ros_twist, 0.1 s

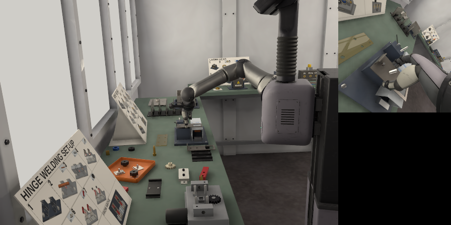R 497 -358 937, 0 1 -100, 25 -97 -1, 50, tips 12 9 105, 19 71 105, 5 71 105, -9 36 47. Base. Camera 131 1129 1403, 28 -93 -25, -96 -28 -5

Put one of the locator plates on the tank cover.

twist: {linear: {x: -0.005, y: -0.007, z: -0.030}, angular: {x: 0.00, y: 0.00, z: 0.00}}
gripper: {position: 0.035}
thumb: {thumb_x: 0.000, thumb_y: 0.000, thumb_z: 0.000}
index: {index_x: 0.000, index_y: 0.000, index_z: 0.000}
middle: {middle_x: 0.000, middle_y: 0.000, middle_z: 0.000}
ring: {ring_x: 0.000, ring_y: 0.000, ring_z: 0.000}
cmd_vel: {linear: {x: 0.000, y: 0.000}, angular: {z: 0.00}}
